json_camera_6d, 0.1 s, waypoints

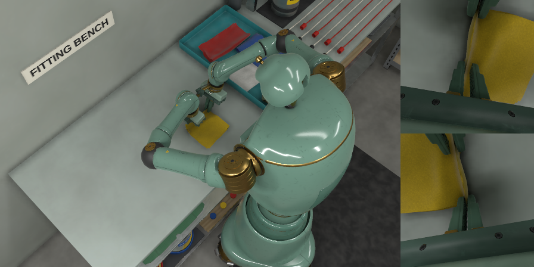R 34 -109 1847, -20 67 71, -77 -56 31, 4. L -22 -49 1810, 13 35 93, 74 59 -33, 11. Base. Camera 2330, 1 -49 -87
{"right": {"position": [0.034, -0.109, 1.847], "rotation": [-0.607, 0.484, -0.630, -0.768, -0.560, 0.310], "gripper": 0.004}, "left": {"position": [-0.022, -0.049, 1.810], "rotation": [0.660, -0.729, 0.184, 0.740, 0.588, -0.327], "gripper": 0.011}, "base": [0.000, 0.000, 0.000]}

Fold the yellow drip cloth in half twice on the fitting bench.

{"right": {"position": [0.034, -0.111, 1.848], "rotation": [-0.609, 0.485, -0.627, -0.768, -0.558, 0.315], "gripper": 0.007}, "left": {"position": [-0.028, -0.044, 1.807], "rotation": [0.669, -0.705, 0.237, 0.738, 0.591, -0.327], "gripper": 0.011}, "base": [0.000, 0.000, 0.001]}
